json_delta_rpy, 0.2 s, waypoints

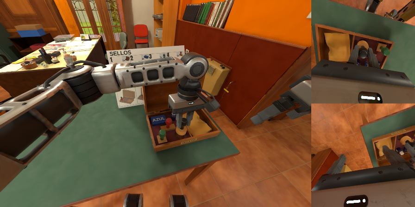R 314 -330 201, 20 4 -98, -18 98 0, 110. L 359 -98 106, -15 -4 -99, -27 96 0, 26. Base. Camera 123 2 426, 73 1 -68, 2 -100 0

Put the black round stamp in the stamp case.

{"right": {"position": {"x": 0.2, "y": 0.0, "z": -0.1}, "rotation": {"roll": 0.2, "pitch": -0.7, "yaw": 0.4}}, "left": {"position": {"x": 0.1, "y": -0.7, "z": -18.8}, "rotation": {"roll": -0.3, "pitch": -0.5, "yaw": -0.2}, "grip": 0.19}, "base": {"forward": -0.1, "left": 0.0, "turn_left": 0.0}}
